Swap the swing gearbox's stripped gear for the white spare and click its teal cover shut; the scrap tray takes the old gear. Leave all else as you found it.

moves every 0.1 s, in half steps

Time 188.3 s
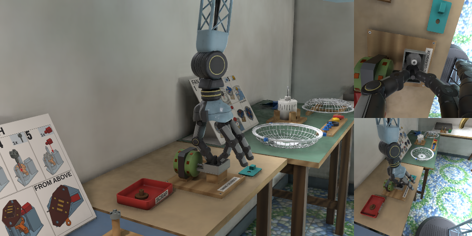C514 R526599533506600498589494455011t500481675i530599675m500516678r470599675e541416538

Rt500495500
Rt500495500m500502500
hold
Rt500495501
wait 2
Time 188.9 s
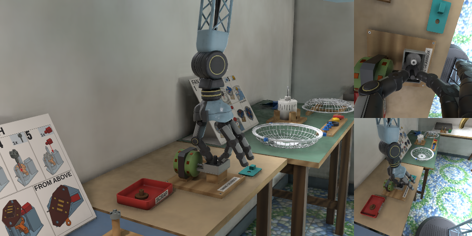C514 R526599532506600498589494455016t500479675i530599675m500518678r470599675e542416538

R500490500
R498478501
R500474500i500503498m500501500r500503498
R502476499t500502501i500514491r500513492
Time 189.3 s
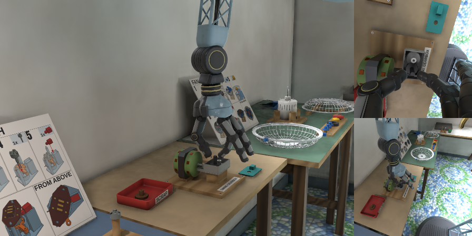C514 R526595532506600498589494455020t500475676i530601674m500519678r470601674e542412538

R500476500t500503500i500516490r500515491
R503476501t500501500i500516489m500504500r500515490
R521478513499502503500t500499500i500513490r500511492
R541482531499506503500i500509492
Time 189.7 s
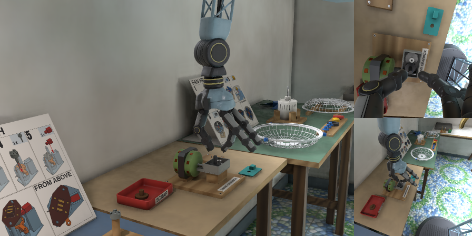C514 R528590534505600498589495454023t500476676i530620661m500522678r470618663e545407537

R555496542499508503500i500506495m500501500r500505496
R557510546499508503500r500505495
R558516545501508502500r500504496e558514524
R560516544501508502500r500504496
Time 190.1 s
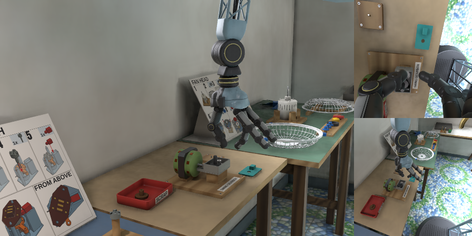C514 R540592544504600498586496449024t500476676i530624657m500523678r470620661e557408542

R560514544501508502500
R557516546501508502500
R549526541
R544538535
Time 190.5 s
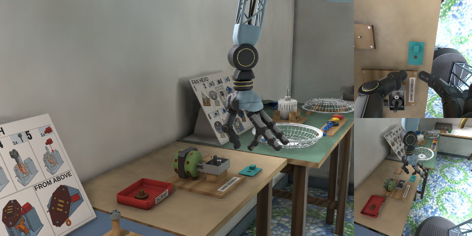C514 R552596552503600498584497445024t500476676i530624657m500523678r470621660e571413547

R539544535r500505496
R536542534
R526532524r500503497
R513524511
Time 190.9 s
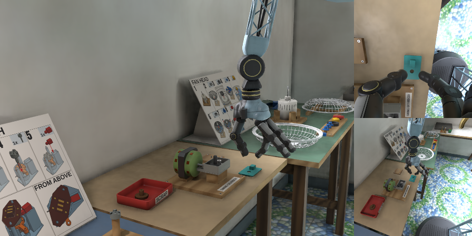C514 R559604558503600498584497445024t500476676i530624657m500523678r470625657e580422550

R504518507
R503520505
R507518508
R506518506
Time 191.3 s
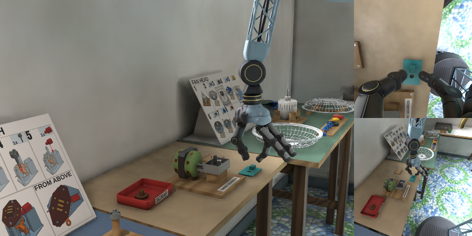C514 R560609560503600498584497445024t500476676i530624657m500523678r470625656e581426551

R502510503
R500504500
hold
hold
R500506500
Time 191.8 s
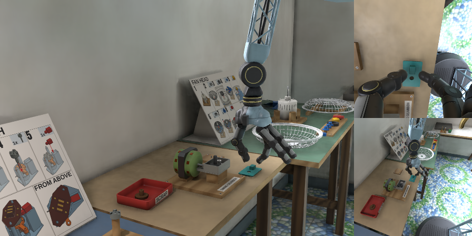C514 R560610560503600498584497445024t500476676i530624657m500523678r470625656e581427551

R502512499500502500500
R502514499
R501512502
R500512500
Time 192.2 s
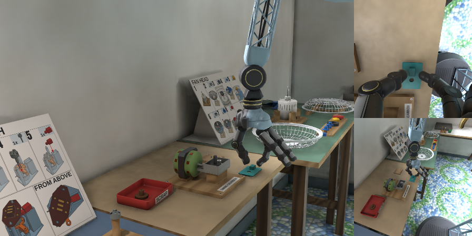C514 R560612560503600498583497445024t500476676i530624657m500523678r470625656e580430551

R500510500
R500508500
R500508500
hold
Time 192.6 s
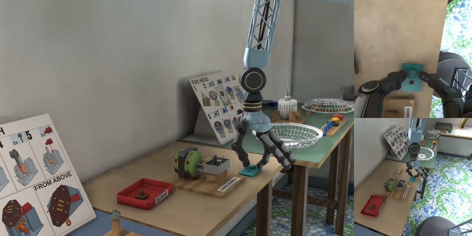C514 R560614560503600498583497445024t500476676i530624657m500523678r470625656e580432551

R500502500
hold
hold
R499500498
Rt500502500m500498500
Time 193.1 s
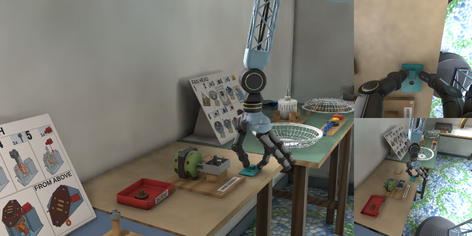C514 R560615560503600498583497445024t500476676i530624657m500523678r470625656e579432551

Rt500505500m500495500
Rt500505500m500495500
Rt500505500m500495500
Rt500505500m500495500
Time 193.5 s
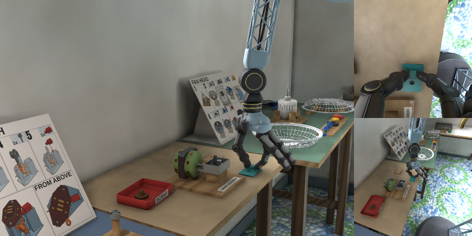C514 R560615560503600498583497445015t500480676i530624657m500518678r470625656e579432551

Rt500501500m500498500
Rt500505498i500498502m500491497r500497502
Rt500511495i500494505m500483492r500493506
Rt500515493i500493506m500477489r500493506
Ri500492506r500492506
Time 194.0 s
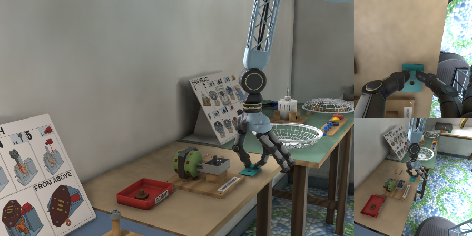C514 R560615560503600498583497445010t500482676i530620661m500516678r470620661e579432551

Rt500515494i500492506m500477490r500492506
Ri500492506r500492506
Ri500492505r500492505
Ri500492505r500492505
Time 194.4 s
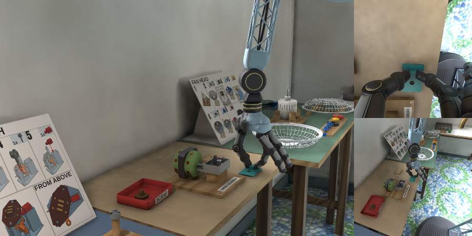C514 R560615560503600498583497445010t500483675i530610669m500516678r470610668e579432551

Ri500492505r500492505
Ri500492505r500492505
Rr500491504
R502498499
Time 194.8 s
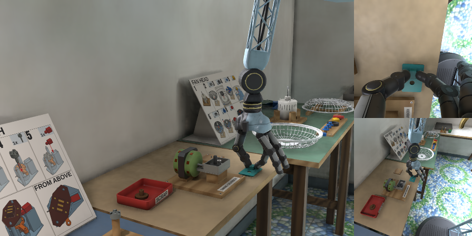C514 R560615560503600498583497445010t500483675i530601674m500516678r470600674e579432551

R502488499i500499500r500495502
R500478500
R499472498
R498470497i500497501
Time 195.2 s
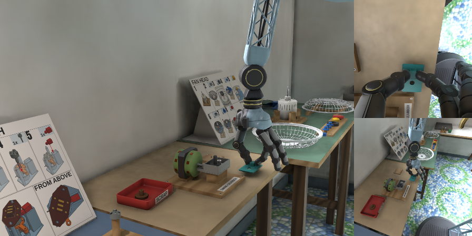C514 R560611559503600498583497445010t500483675i530599675m500516678r470595676e579428551

R490460494e509464495
R482452490
R482448490i500497501
R479446487
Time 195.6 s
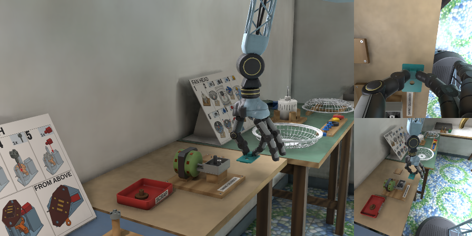C514 R557601558503600498583497445010t500483675i530596676m500516678r470595676e579419549

R467448480
R453450467
R446450462499498498500
R443452466
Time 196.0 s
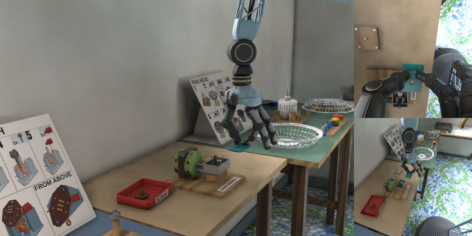C514 R548590552503600499584497445010t500483675i530594676m500516678r470595676e572409545

R445470465
R446488460
R445498458e443496485
R449500460
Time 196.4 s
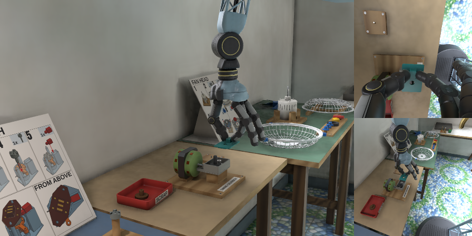C514 R537586545503600498584496445010t500483675i530594676m500515678r470595676e560404541

R465504472
R478506483
R486506487
R487506489
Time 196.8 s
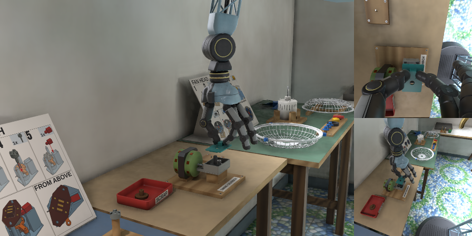C514 R531587540503600498584496445010t500483675i530594676m500515678r470595676e553405539

R491508493
R496510498
R499508498
R499508498
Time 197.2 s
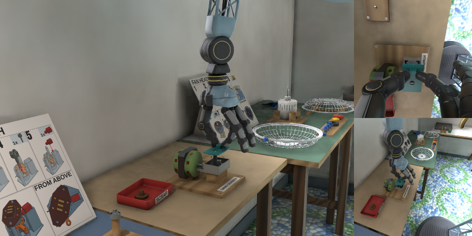C514 R530589539503600498584496445010t500483675i530594676m500515678r470595676e550406539

R499510498
R500510500
hold
hold
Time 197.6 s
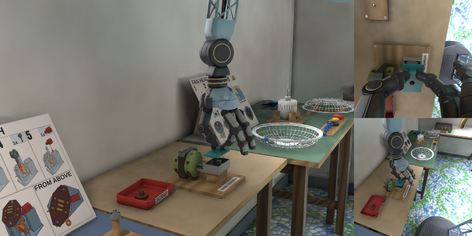C514 R530591539503600498584496445010t500483675i530594676m500515678r470595676e549408539

hold
R500502500501498502500
R500506500
R502506499499498503500
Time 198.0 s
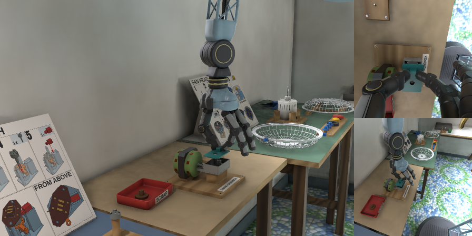C514 R530591539503600499584497446010t500483675i530594676m500515678r470595676e547408539

R502504499
R503502501
hold
hold
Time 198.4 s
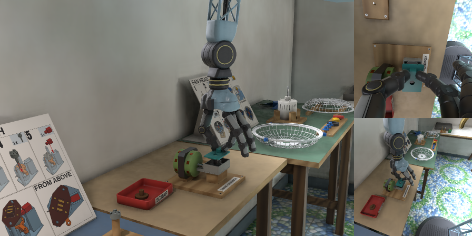C514 R530592539502600498585498447010t500483675i530594676m500515678r470595676e548409539

hold
hold
hold
R498500501
R498502501
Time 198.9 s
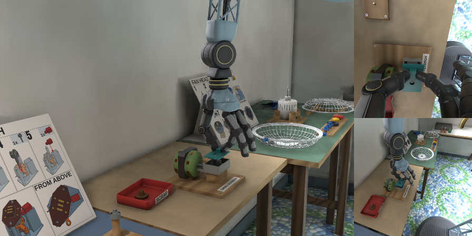C514 R530592539502600498585498447010t500483675i530594676m500515678r470595676e548409539

R500504500
R500504500
R500504500
R500504500
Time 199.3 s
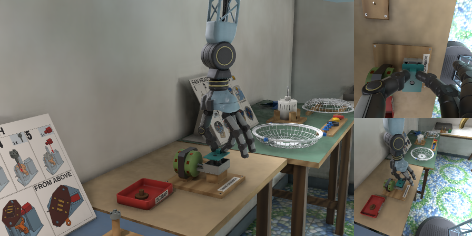C514 R530593539502600498585498447010t500483675i530594676m500515678r470595676e547410539

R500504500
R500504500
R499506498
R499506498
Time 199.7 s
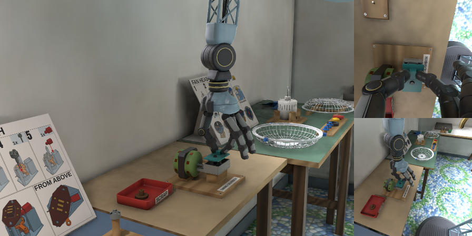C514 R530594539502600498585498447010t500483675i530594676m500515678r470595676e546411539

R500506500
R500504500
R500504500e504506502
R500504500e510506506
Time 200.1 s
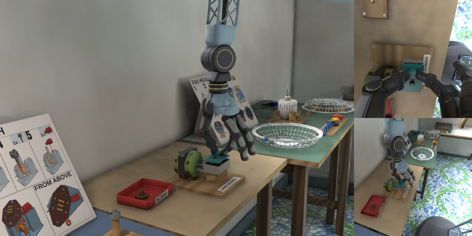C514 R529595539502600498585498447010t500483675i530594676m500515678r470595676e546412539

R502506499e517508509
Re514506508
hold
hold
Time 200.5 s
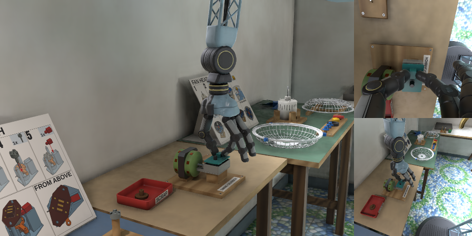C514 R530596539502600498585498447010t500483675i530594676m500515678r470595676e549413541

hold
hold
R500500500
hold
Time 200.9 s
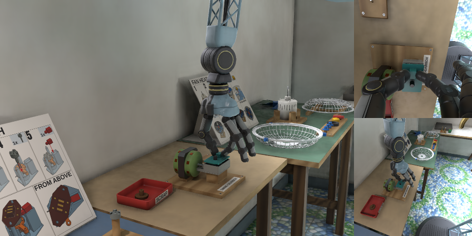C514 R530596539502600498585498447010t500483675i530594676m500515678r470595676e549413541

hold
R498502501
R498504501
hold
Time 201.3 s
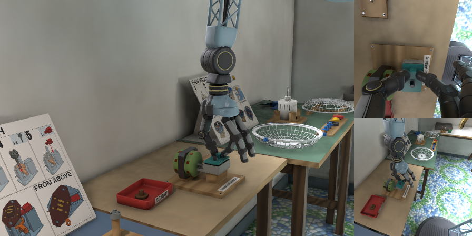C514 R529597539502600498584498447010t500483675i530594676m500515678r470595676e548413541

R500502500
R502502499
R501504497
hold
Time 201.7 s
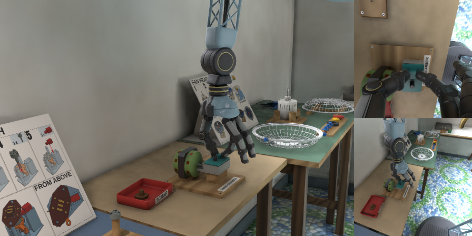C514 R530597539502600498585498447010t500483675i530594676m500515678r470595676e548414541

R498502501
R500502500
R499504498
hold
